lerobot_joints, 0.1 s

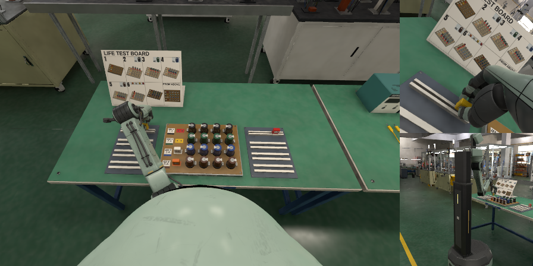R joints -31 24 96 -19 -88 28, 644 280 65, 0 0 -100, 100 -3 0, 10, tips 19 42 148, 30 72 150, 7 71 149, -13 50 69. Torso joints 600. Base. Head 0 55. Camera 102 0 769, 57 0 -82, 0 -100 0
{"j1.pos": -30.9, "j2.pos": 23.8, "j3.pos": 96.1, "j4.pos": -18.8, "j5.pos": -87.5, "j6.pos": 28.0, "grip.pos": 9, "thumb_x.pos": 19.5, "thumb_y.pos": 42.4, "thumb_z.pos": 148.2, "index_x.pos": 30.3, "index_y.pos": 71.8, "index_z.pos": 150.0, "middle_x.pos": 7.0, "middle_y.pos": 71.0, "middle_z.pos": 149.5, "ring_x.pos": -13.5, "ring_y.pos": 50.0, "ring_z.pos": 68.9, "t1.pos": 600.0, "forward.pos": 0.0, "left.pos": 0.0, "turn_left.pos": 0.0, "pan.pos": 0.0, "tilt.pos": 55.0}

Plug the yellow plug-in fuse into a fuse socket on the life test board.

{"j1.pos": -29.7, "j2.pos": 23.3, "j3.pos": 101.0, "j4.pos": -17.9, "j5.pos": -91.2, "j6.pos": 25.2, "grip.pos": 0, "thumb_x.pos": 22.6, "thumb_y.pos": 71.3, "thumb_z.pos": 136.0, "index_x.pos": 28.0, "index_y.pos": 56.8, "index_z.pos": 144.7, "middle_x.pos": 7.0, "middle_y.pos": 57.4, "middle_z.pos": 143.0, "ring_x.pos": -13.5, "ring_y.pos": 50.6, "ring_z.pos": 67.6, "t1.pos": 600.0, "forward.pos": 0.0, "left.pos": 0.0, "turn_left.pos": 0.0, "pan.pos": 0.0, "tilt.pos": 55.0}
